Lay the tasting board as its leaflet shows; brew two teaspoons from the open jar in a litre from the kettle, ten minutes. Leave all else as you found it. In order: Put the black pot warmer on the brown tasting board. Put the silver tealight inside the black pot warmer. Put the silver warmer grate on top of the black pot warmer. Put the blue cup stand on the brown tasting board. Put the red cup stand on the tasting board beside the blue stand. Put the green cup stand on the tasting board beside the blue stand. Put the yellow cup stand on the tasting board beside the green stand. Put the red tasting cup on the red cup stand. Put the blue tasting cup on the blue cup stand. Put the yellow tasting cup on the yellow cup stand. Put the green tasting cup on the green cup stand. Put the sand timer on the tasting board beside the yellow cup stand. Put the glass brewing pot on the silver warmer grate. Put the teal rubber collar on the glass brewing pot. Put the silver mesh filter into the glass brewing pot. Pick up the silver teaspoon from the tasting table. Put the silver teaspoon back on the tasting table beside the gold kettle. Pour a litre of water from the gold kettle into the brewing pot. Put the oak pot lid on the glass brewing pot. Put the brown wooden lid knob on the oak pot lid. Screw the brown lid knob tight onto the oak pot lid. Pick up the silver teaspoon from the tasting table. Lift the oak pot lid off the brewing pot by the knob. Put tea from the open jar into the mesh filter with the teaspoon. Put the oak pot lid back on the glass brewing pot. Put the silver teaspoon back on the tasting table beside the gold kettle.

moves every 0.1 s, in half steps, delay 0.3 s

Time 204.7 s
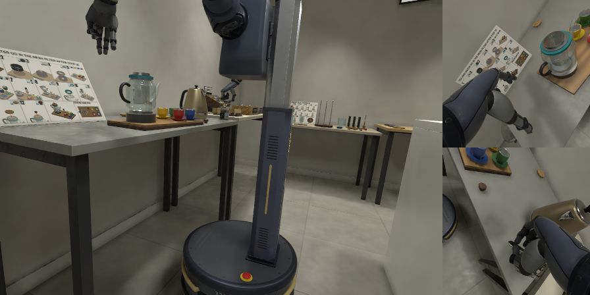C511 R512506641511599508403512481000t517536606i519554608m506543568r490541561l478540555e591407626 L407466455500600500564500424096t515512623i524394624m507394626r490460566l479461560e480422383

hold
hold
hold
hold
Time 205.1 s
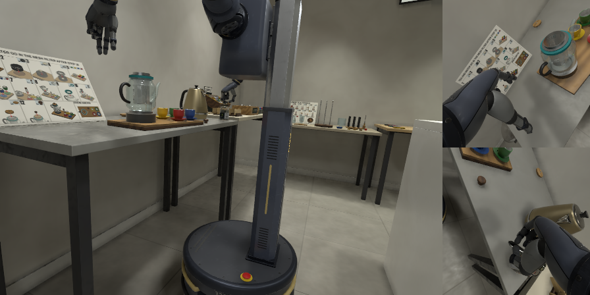C511 R512506641509598518402512482000t517536606i519554608m506543568r490541561l478540555e590404625 L407467455500600500564500424096t515512623i524394624m507394626r490460566l479461560e481422383

hold
R497490499 L497512492
R494476499500498500500 L493528481500498500500
R487456499500494500500 L489552467500492500500
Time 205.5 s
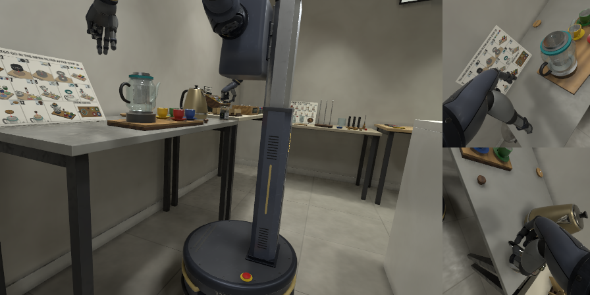C511 R512506641509598518402512482000t517536606i519554608m506543568r490541561l478540555e590404625 L407466455500600500564500424096t515512623i524394624m507394626r490460566l479461560e481422383

R482440497500492500500 L485572457500488500500
R479432497500494500500 L483584454500486500500
R477428498500494500500 L482586452499486503500
R476428496500492500500 L483586454499486503500
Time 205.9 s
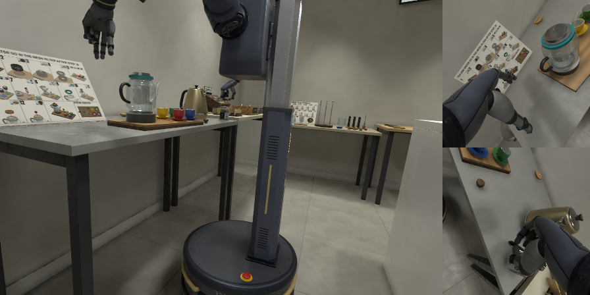C511 R510498640508598518403512479000t517536606i519554608m506543568r490541561l478540555e592403622 L405475450500600500567500426096t515512623i524394624m507394626r490460566l479461560e483420383

R474430493499490498500 L485580457500488500500
R471432488497492499500 L491560470500492500500
R467436481498492501500 L494538483498494501500
R464442473500490500500 L497518492
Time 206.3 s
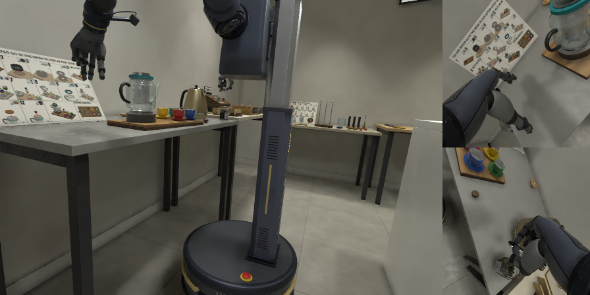C511 R505483639507598519404512474000t517536606i519554608m506543568r490541561l478540555e594403620 L401494440500600500575500433096t515512623i524394624m507394626r490460566l479461560e482420383

R462448465499490498500
R459456457499490498500 L500500500
R457464451497490499500
R458474444498490501500
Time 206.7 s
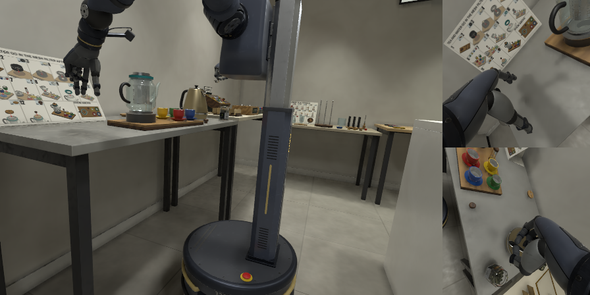C511 R497469634506598519406513467000t517536606i519554608m506543568r490541561l478540555e592404624 L400501436500600500577500436096t515512623i524394624m507394626r490460566l479461560e480421383

R458484441500492500500
R457492440500492500500e449530551
R458496437498492501500
R458498437498492501500
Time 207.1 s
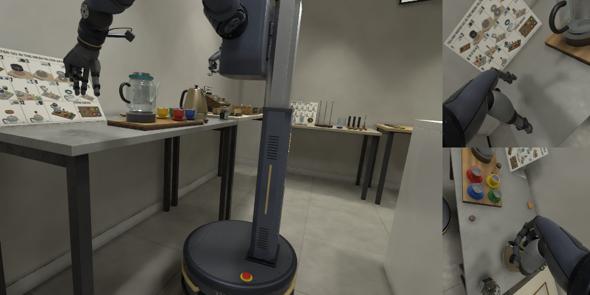C511 R489462624506598518409513461000t517536606i519554608m506543568r490541561l478540555e586405629 L400501436500600500577500436096t515512623i524394624m507394626r490460566l479461560e480421383

R461500437499492498500
R464502442497492499500
R466502450498494501500e372646540
R465500449500494500500e363624522
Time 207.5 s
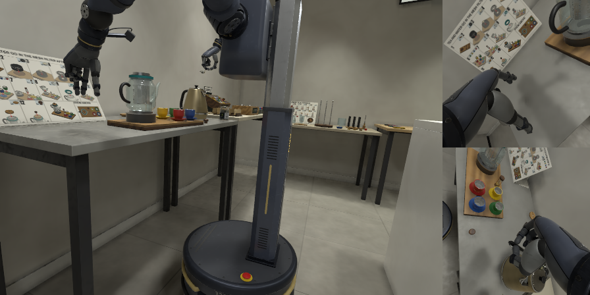C511 R479461609505598518412513455000t517536606i519554608m506543568r490541561l478540555e567420645 L400501436499600500577500436096t515512623i524394624m507394626r490460566l479461560e480421383

R463498441500492500500e355588502
R462498432500492500500e362558490
R462500429500492500500
R470500445502494499500
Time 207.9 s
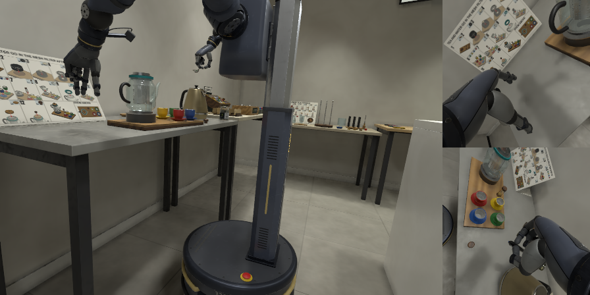C511 R472461599504598517414512451000t517536606i519554608m506543568r490541561l478540555e545442651 L400501436499600500577500436096t515512623i524394624m507394626r490460566l479461560e480421383

R486498474500496500500
hold
R504500502
hold
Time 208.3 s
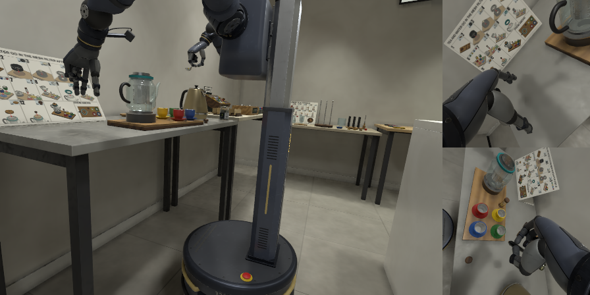C511 R464461585504598518417513446000t517536606i519554608m506543568r490541561l478540555e519452647 L400501436500600500577500436096t515512623i524394624m507394626r490460566l479461560e480421383

hold
hold
R485500472500498500500
R471500443500494500500
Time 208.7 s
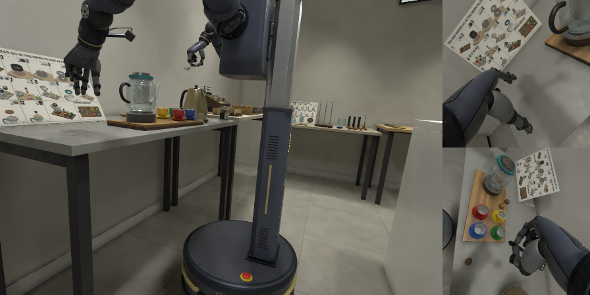C511 R464461584503598518417512446000t517536606i519554608m506543568r490541561l478540555e518452647 L400501436499600500577500436096t515512623i524394624m507394626r490460566l479461560e480421383

R464500431500492500500e410490469
R462500429500492500500e420480470
R466498431500492500500
R469498432498492501500
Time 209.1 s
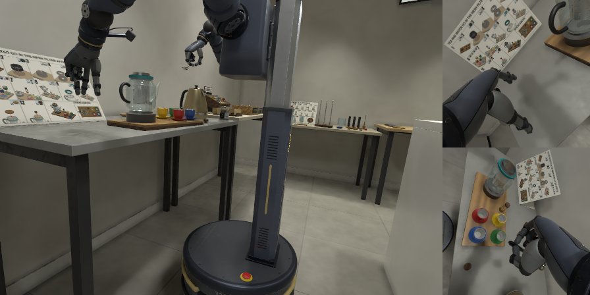C511 R460461576503598517419512443000t517536606i519554608m506543568r490541561l478540555e504452643 L400501436499600500577500436096t515512623i524394624m507394626r490460566l479461560e480421383

R469500432498492501500
R469500432500492500500
R471500431500492500500
R471500431498492501500
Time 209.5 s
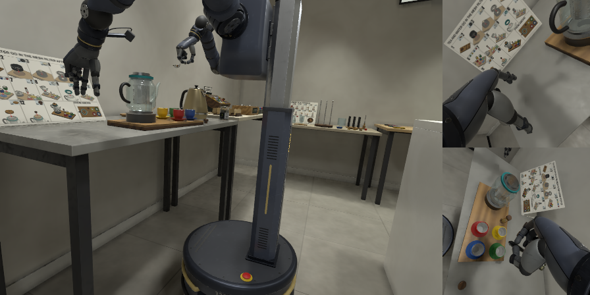C511 R453461563502598518422513439000t517536606i519554608m506543568r490541561l478540555e491450636 L400501436499600500577500436096t515512623i524394624m507394626r490460566l479461560e480421383

R471500431498492501500
R472500430498492501500
R474500429498492501500
R474498429498494501500
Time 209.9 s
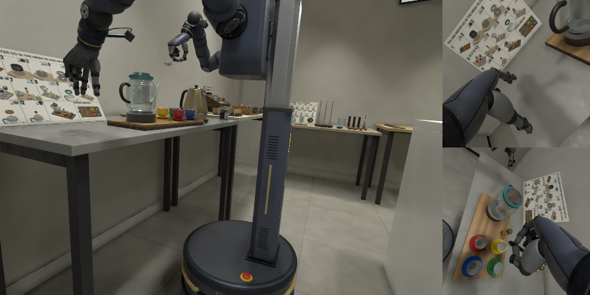C511 R446461545501598518426513433000t517536606i519554608m506543568r490541561l478540555e474449621 L400501436500600500577500436096t515512623i524394624m507394626r490460566l479461560e480421383

R474500429498492501500e465470451
R475500431498492501500e470450464
R475500431498492501500e473450460
R477502429497492499500e474470450
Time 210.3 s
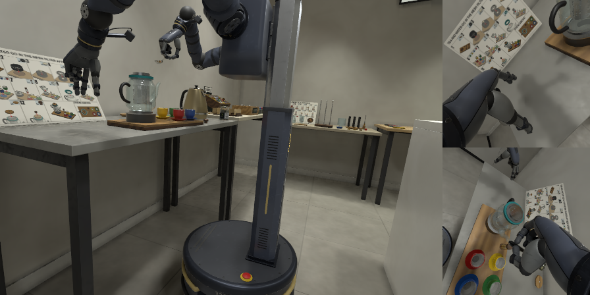C511 R440461529501599517430513429000t517536606i519554608m506543568r490541561l478540555e464445609 L400501436500600500577500436096t515512623i524394624m507394626r490460566l479461560e480421383

R481508429497490499500
R486512429498490501500
R493518429498490501500e482496445
R503524430498490501500e486478455
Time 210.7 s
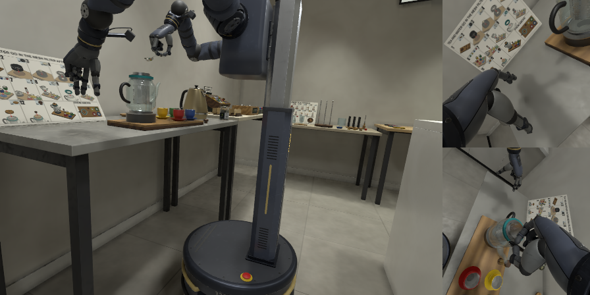C511 R435461516500599517434513426000t517536606i519554608m506543568r490541561l478540555e460438601 L400501436499600500577500436096t515512623i524394624m507394626r490460566l479461560e480421383

R515530441498492501500e490466469
R524536452498494501500e493466478
R523530469498496501500e496476486
R516520485499496498500e500484496
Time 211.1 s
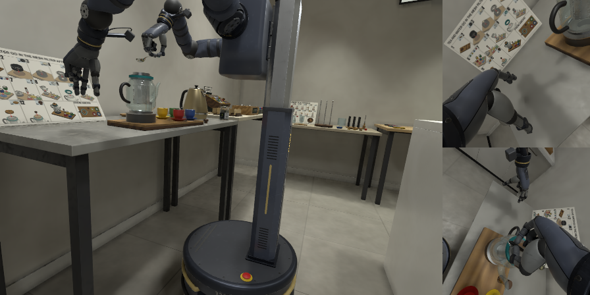C511 R434466498499599516441512420000t517536606i519555608m506543568r490541561l478540555e455434587 L400501436500600500577500436096t515512623i524394624m507394626r490460566l479461560e480421383

R510510496499498498500e500492500
hold
hold
hold
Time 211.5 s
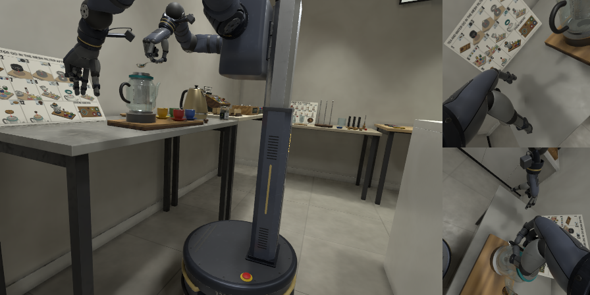C511 R438472492499599516444512418000t517536606i519555608m506543568r490541561l478540555e455431585 L400501436500600500577500436096t515512623i524394624m507394626r490460566l479461560e480421383

hold
R500496500496500498500e501494502
R498492501493502493500e503486512
R496484505488502484500e505488518
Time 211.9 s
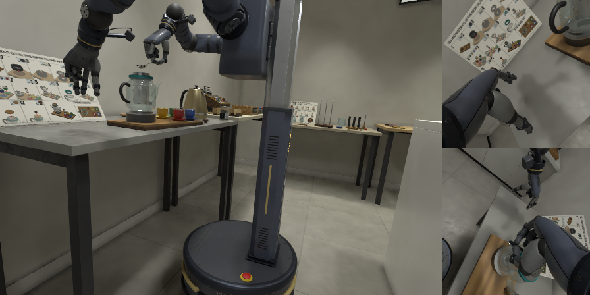C511 R438472492499599515444512418000t517536606i519555608m506543568r490541561l478540555e455430585 L400501436500600500577500436096t515512623i524394624m507394626r490460566l479461560e480421383

R494478506484502479500e506488525
R493476507481504477500e508486528
R491476508480504475500e507506526
R491476508480502472500e505528518
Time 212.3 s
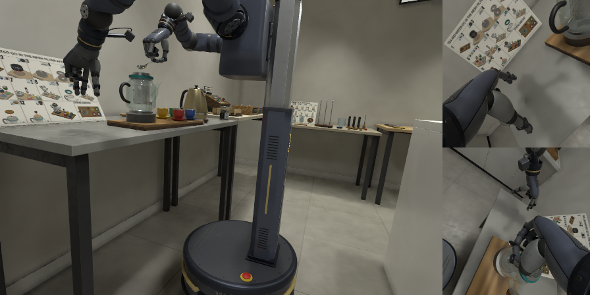C511 R438470492507599509444511418000t517536606i519555608m506543568r490541561l478540555e456428589 L400501436499600500577500436096t515512623i524394624m507394626r490460566l479461560e480420383

R489476509480500472500e503530517
R486478509479500473500
R485480510481502474500
R486482511481500474500
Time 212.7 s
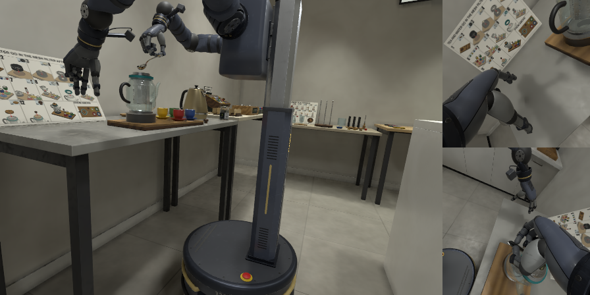C511 R437464493527596494444510418000t517536606i519555608m506543568r490541561l478540555e457431594 L400501436499600500577500436096t515512623i524394624m507394626r490460566l479461560e480421383

R484484512481500474500
R482486513483500473500
R482488513481500474500
R482490513481500474500
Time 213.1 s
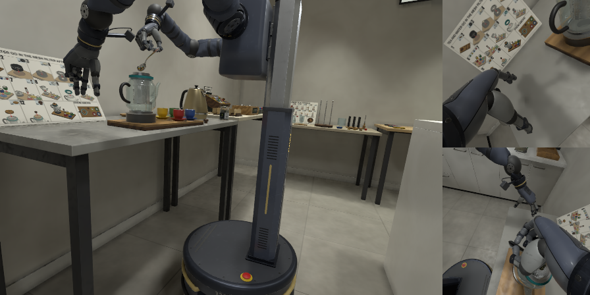C511 R434460495543588481446509416000t517536606i519555608m506543568r490541561l478540555e457437595 L400501436500600500577500436096t515512623i524394624m507394626r490460566l479461560e480421383

R482490513481500474500
R481490514480500472500
R479490516482500471500
R477492517483500473500
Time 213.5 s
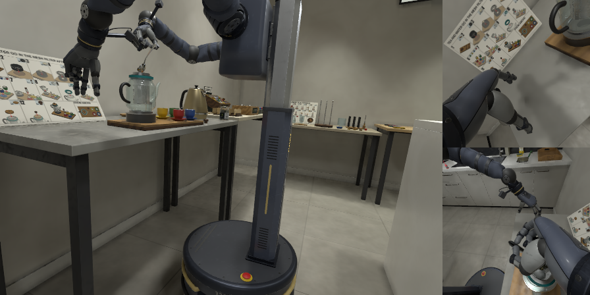C511 R430457497562572469448508415000t517536606i519555608m506543568r490541561l478540555e458446594 L400501436499600500577500436096t515512623i524394624m507394626r490460566l479461560e480421383

R477494517481500474500
R477496517481500474500e501518487
R479496516482500476500e498506489
R484498512488500481500e498500494
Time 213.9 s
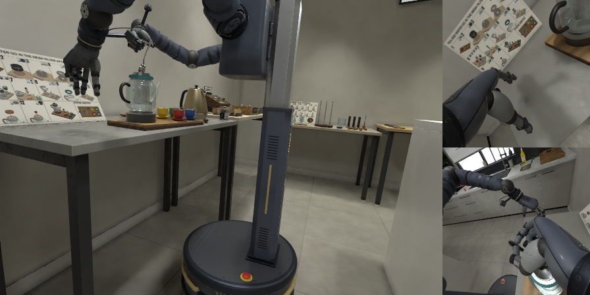C511 R426454501575553460449506414000t517536606i519555608m506543568r490541561l478540555e459452591 L400501436499600500577500436096t515512623i524394624m507394626r490460566l479461560e480421383

R490498506493500488500e498496497
R495498503
R498500501499500498500
hold
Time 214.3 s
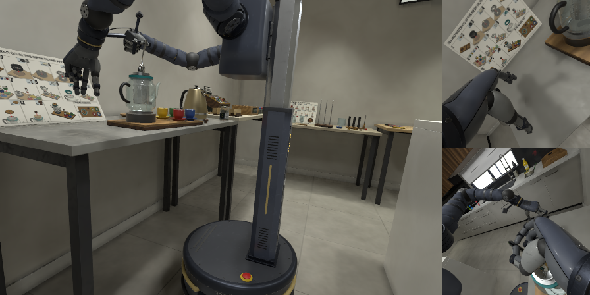C511 R423453503582536455450505414000t517536606i519555608m506543568r490541561l478540555e459453590 L400501436500600500577500436096t515512623i524394624m507394626r490460566l479461560e480421383

hold
hold
hold
R500490500
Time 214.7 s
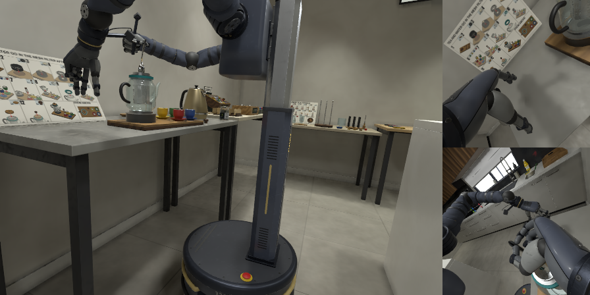C511 R422452503583533454450505413000t517536606i519555608m506543568r490541561l478540555e458452590 L400501436500600500577500436096t515512623i524394624m507394626r490460566l479461560e480421383

R501482502
R508472509
R515470524501502502500
R529486550501504502500
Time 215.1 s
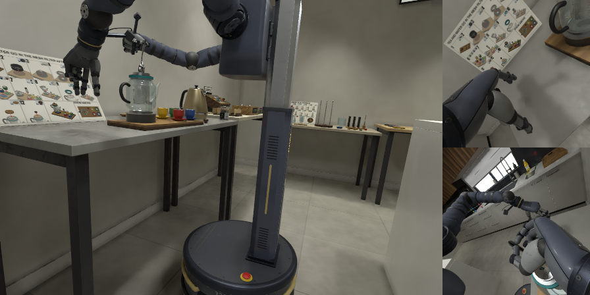C511 R422452503583533454450505413000t517536606i519555608m506543568r490541561l478540555e458452590 L400501436500600500577500436096t515512623i524394624m507394626r490460566l479461560e480421383

R544508574501506502500
R550518587501508502500e554526596
R551518588504508502500e560516595 L501498502
R552518586504508502500e564514587
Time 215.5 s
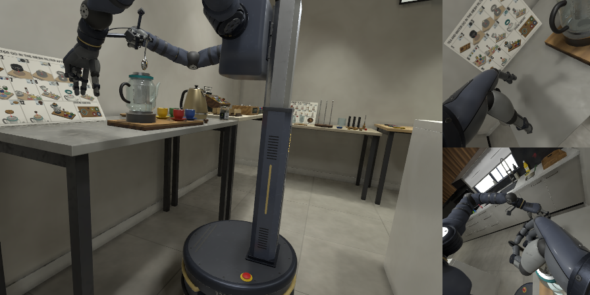C511 R427447511581534453448505415000t517536606i519555608m506543568r490541561l478540555e463454602 L400501436500600500577500436096t515512623i524394624m507394626r490460566l479461560e480421383

R551516581504508502500e569514579
R551518581504508502500e572510573
R551516584501506502500e578508567
R550516587501506502500
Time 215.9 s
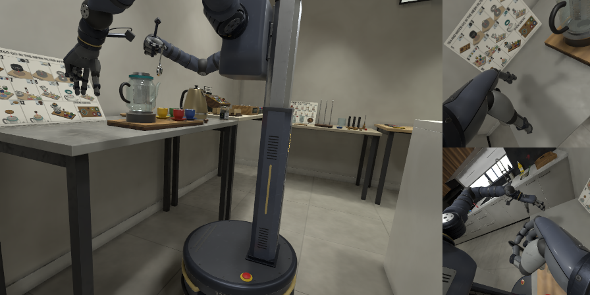C511 R438451530577537448442506419000t517536606i519555608m506543568r490541561l478540555e478457622 L400501436500600500577500436096t515512623i524394624m507394626r490460566l479461560e480421383

R550518587504508502500
R551518584504508502500
R552516583504506502500
R551518584504506502500
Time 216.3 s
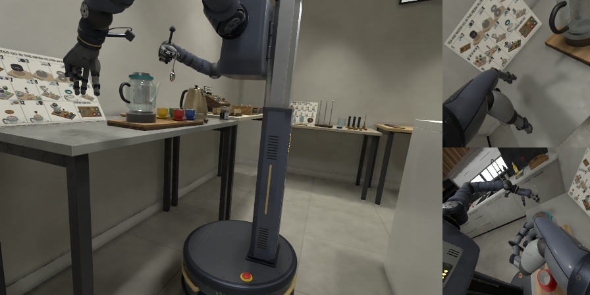C511 R448455548573540444437506423000t517536606i519555608m506543568r490541561l478540555e496458636 L400501436500600500577500436096t515512623i524394624m507394626r490460566l479461560e480421383

R551518584503506501500e589480536
R551516584501506502500e590474531
R551516584502506503500
R551518584504508502500
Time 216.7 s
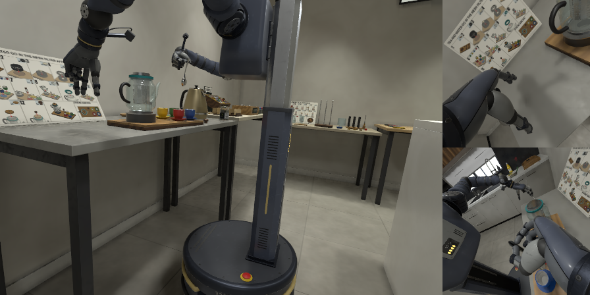C511 R460459567568542441432507427000t517536606i519555608m506543568r490541561l478540555e516456646 L400501436500600500577500436096t515512623i524394624m507394626r490460566l479461560e480421383

R549518582504508502500
R549516582504506502500
R551518584503506501500
R551518584503508501500
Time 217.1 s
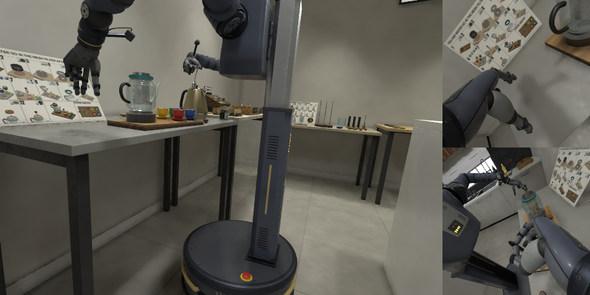C511 R469463583564545438428507431000t517536606i519555608m506543568r490541561l478540555e531451649 L400501436500600500577500436096t515512623i524394624m507394626r490460566l479461560e480421383

R551516584504508502500
R552516583504506502500
R552518583502506503500
R551518584504506502500
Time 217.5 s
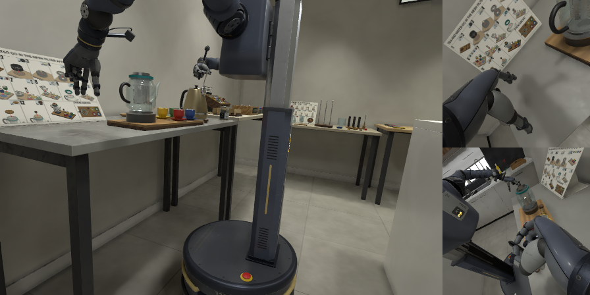C511 R481467604559547434423507437000t517536606i519555608m506543568r490541561l478540555e551440650 L400501436500600500577500436096t515512623i524394624m507394626r490460566l479461560e480421383

R549518582504508502500t501504499i501496498
R549518582504508502500
R552518583503508501500
R552518583504508502500
